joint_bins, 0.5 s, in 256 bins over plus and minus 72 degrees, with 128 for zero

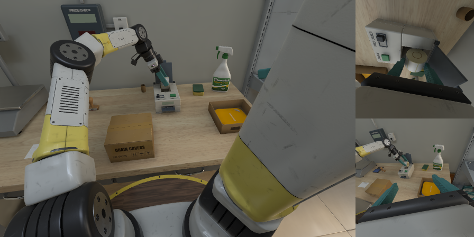R joints 52 -22 -19 129 55 77 65, 347 -353 342, 83 34 -45, 39 -92 2, 110. L joints 10 63 57 52 144 -69 117, 783 -72 128, 11 -45 -88, 99 0 13, 60. Camera -51 -14 514, 78 -12 -62, -15 -99 0

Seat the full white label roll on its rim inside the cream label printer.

128 128 128 128 128 128 128 255 128 135 126 126 127 130 126 118
